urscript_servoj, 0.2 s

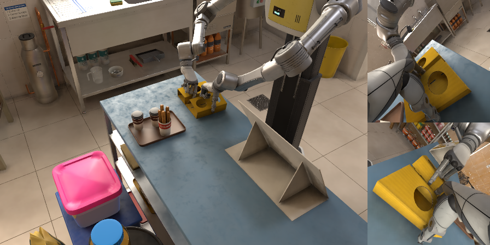R joints 9 50 -38 112 56 -47 -44, 507 -261 24, 25 -6 -97, 22 97 0, 74, tips 9 -7 133, 13 121 130, 7 46 81, -11 44 72. L joints 75 21 -117 93 37 -7 23, 494 -121 44, 13 -9 -99, 23 97 -6, 72, tips 9 10 133, 16 -110 135, 7 -47 76, -11 -44 68. Torso joints 918. Base. Camera 1440 805 1055, -49 -58 -66, -76 65 0
servoj([0.1543, 0.8766, -0.6616, 1.9573, 0.9837, -0.8231, -0.7661]) # right
rq_move(72) # right
set_thumb([0.009, -0.007, 0.133]) # right
set_index([0.013, 0.121, 0.130]) # right
set_middle([0.007, 0.046, 0.081]) # right
set_ring([-0.011, 0.044, 0.072]) # right
servoj([1.3093, 0.3689, -2.0419, 1.6212, 0.6438, -0.1227, 0.3994]) # left
rq_move(78) # left
set_thumb([0.009, 0.010, 0.133]) # left
set_index([0.016, -0.110, 0.135]) # left
set_middle([0.007, -0.047, 0.076]) # left
set_ring([-0.011, -0.044, 0.068]) # left
set_torso([0.918])
set_base([0.000, 0.000, 0.0000])

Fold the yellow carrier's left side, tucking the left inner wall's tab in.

servoj([0.1475, 0.8794, -0.6519, 1.9571, 1.0099, -0.7974, -0.7807]) # right
rq_move(55) # right
set_thumb([0.008, -0.010, 0.133]) # right
set_index([0.009, 0.133, 0.122]) # right
set_middle([0.007, 0.046, 0.080]) # right
set_ring([-0.011, 0.043, 0.071]) # right
servoj([1.3077, 0.3392, -2.0648, 1.5915, 0.6593, -0.1304, 0.4019]) # left
rq_move(110) # left
set_thumb([0.009, 0.003, 0.134]) # left
set_index([0.016, -0.104, 0.137]) # left
set_base([0.000, 0.000, 0.0002])
